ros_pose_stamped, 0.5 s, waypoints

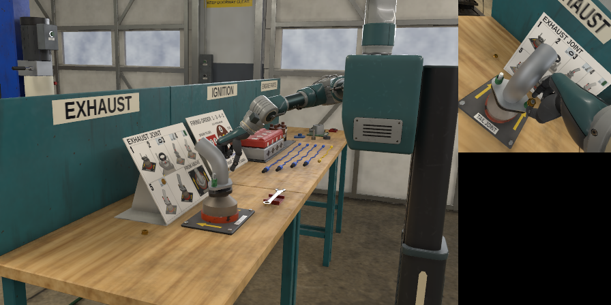R 497 -149 167, 3 10 -99, 98 21 5, 12, tips 16 28 124, 15 66 125, 7 43 70, -10 40 61, -22 40 55. Base. Camera -4 1110 491, 36 -91 -20, -93 -37 2
pose: {position: {x: 0.4971, y: -0.1493, z: 0.1667}, orientation: {x: -0.626, y: -0.778, z: -0.046, w: 0.021}}
gripper: {position: 0.0118}
thumb: {thumb_x: 0.0156, thumb_y: 0.0278, thumb_z: 0.1242}
index: {index_x: 0.0153, index_y: 0.0661, index_z: 0.1251}
middle: {middle_x: 0.0068, middle_y: 0.0432, middle_z: 0.0697}
ring: {ring_x: -0.0101, ring_y: 0.0404, ring_z: 0.0608}
little: {little_x: -0.0218, little_y: 0.0400, little_z: 0.0549}
base: {forward: 0.0000, left: 0.0000, turn_left: 0.000}

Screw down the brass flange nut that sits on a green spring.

pose: {position: {x: 0.4968, y: -0.1485, z: 0.1657}, orientation: {x: -0.627, y: -0.777, z: -0.047, w: 0.021}}
gripper: {position: 0.0000}
thumb: {thumb_x: 0.0160, thumb_y: 0.0468, thumb_z: 0.1193}
index: {index_x: 0.0174, index_y: 0.0480, index_z: 0.1203}
middle: {middle_x: 0.0059, middle_y: 0.0430, middle_z: 0.0722}
ring: {ring_x: -0.0100, ring_y: 0.0403, ring_z: 0.0634}
little: {little_x: -0.0212, little_y: 0.0390, little_z: 0.0579}
base: {forward: 0.0001, left: 0.0000, turn_left: 0.000}
